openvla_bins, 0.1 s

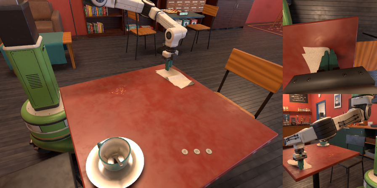R 180 -174 1082, -4 80 59, 84 -30 46, 6. Camera 1249, 3 -81 -59

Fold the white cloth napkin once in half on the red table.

131 125 128 118 121 142 1
